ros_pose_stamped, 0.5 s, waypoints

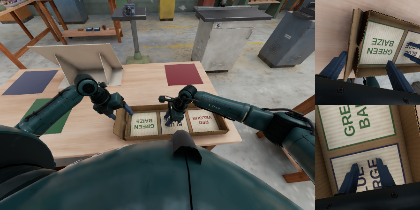R 431 20 17, -8 34 -94, 97 24 0, 36. L 374 226 98, 9 -35 -93, 23 -90 37, 80. Base. Head 10 52. Camera 102 13 564, 61 11 -79, 17 -98 0
right_pose: {position: {x: 0.4315, y: 0.0199, z: 0.0174}, orientation: {x: -0.606, y: -0.776, z: -0.110, w: 0.139}}
right_gripper: {position: 0.0362}
left_pose: {position: {x: 0.3735, y: 0.2257, z: 0.0985}, orientation: {x: 0.975, y: 0.120, z: 0.026, w: 0.184}}
left_gripper: {position: 0.0799}
base: {forward: 0.0000, left: 0.0000, turn_left: 0.000}
head: {pan: 0.175, tilt: 0.907}

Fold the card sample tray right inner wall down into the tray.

right_pose: {position: {x: 0.4305, y: 0.0198, z: 0.0086}, orientation: {x: -0.606, y: -0.776, z: -0.108, w: 0.139}}
left_pose: {position: {x: 0.3610, y: 0.2749, z: 0.0862}, orientation: {x: 0.974, y: 0.121, z: 0.025, w: 0.187}}
base: {forward: 0.0001, left: 0.0000, turn_left: 0.000}
head: {pan: 0.173, tilt: 0.907}
